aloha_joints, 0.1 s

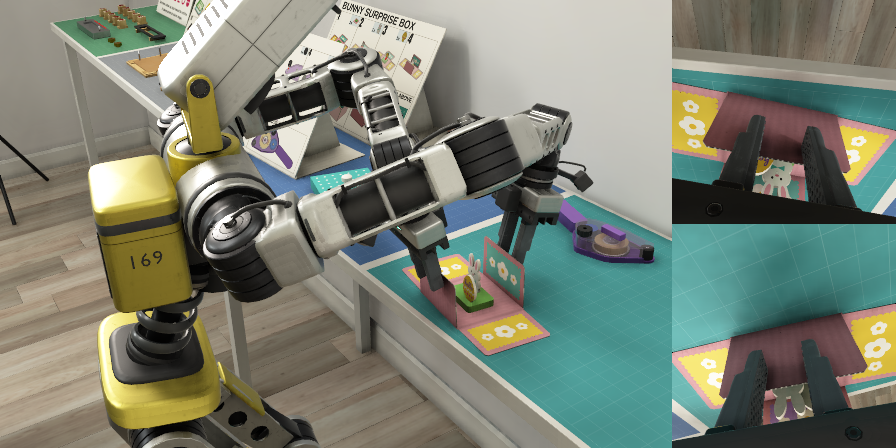R joints 112 15 -121 70 -51 86 40, 484 -98 67, -25 -2 -97, 7 -100 0, 29. L joints 104 -7 -94 99 89 -88 109, 338 -110 68, 25 2 -97, -7 100 0, 31. Torso joints 340. Base. Camera -92 -1053 713, 26 84 -47, 95 -32 -5
[1.808, -0.115, -1.635, 1.721, 1.548, -1.531, 1.906, 0.28, 1.953, 0.258, -2.120, 1.219, -0.892, 1.506, 0.691, 0.27, 0.340, 0.000, 0.000, 0.000]

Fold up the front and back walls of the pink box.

[1.805, -0.111, -1.637, 1.709, 1.545, -1.529, 1.890, 0.28, 1.958, 0.268, -2.119, 1.242, -0.890, 1.503, 0.700, 0.27, 0.340, 0.000, 0.000, 0.000]
